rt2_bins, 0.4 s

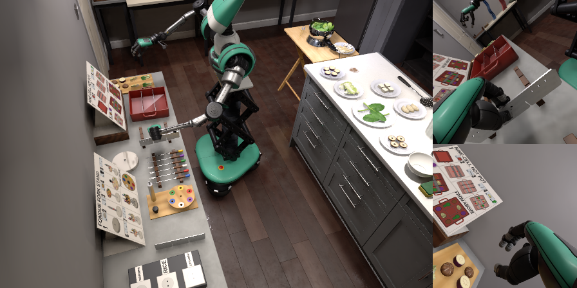R 543 -407 232, 67 0 -75, 70 34 63, 30, tips 15 24 125, 24 69 125, 6 70 125, -10 40 66, -22 39 60. L 512 283 79, 0 -17 -99, 4 98 -17, 0, tips 15 -42 124, 24 -54 125, 7 -53 125, -10 -40 63, -21 -39 57. Base. Camera 539 1614 1435, -18 -65 -74, -96 27 0

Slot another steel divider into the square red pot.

0 128 128 128 128 128 128 175 128 128 128 128 128 128 128 128 128 128 128 128 128 128 128 130 105 173 132 128 142 255 128 128 128 128 128 128 128 128 128 128 128 126 128 128 127 128 128 128
